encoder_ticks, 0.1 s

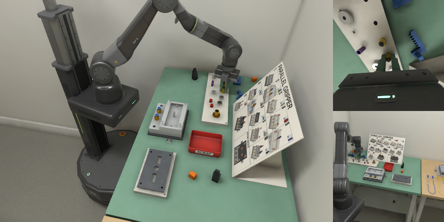R joints -31 50 67 0 62 122, 606 249 36, 0 0 -100, 100 -1 0, 13. Torso joints 430. Base. Camera 773 -735 774, -33 65 -68, 89 45 -1
1698,2622,2814,2046,2758,3431,13,430,0,0,2048

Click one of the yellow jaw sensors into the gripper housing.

1698,2611,2811,2046,2772,3430,0,430,0,0,2048
